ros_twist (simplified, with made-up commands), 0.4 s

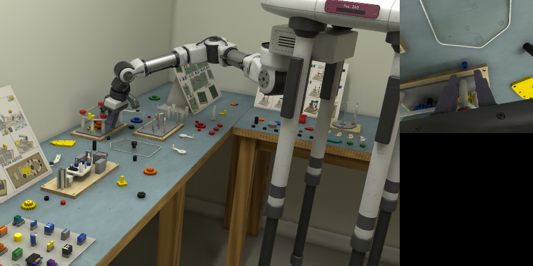R 822 159 58, 23 6 -97, -26 97 0, 26. Base. Camera -372 1383 661, 51 -79 -34, -82 -57 9

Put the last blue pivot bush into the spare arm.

twist: {linear: {x: 0.001, y: -0.003, z: -0.045}, angular: {x: 0.00, y: 0.00, z: 0.00}}
gripper: {position: 0.026}
cmd_vel: {linear: {x: 0.000, y: 0.000}, angular: {z: 0.000}}
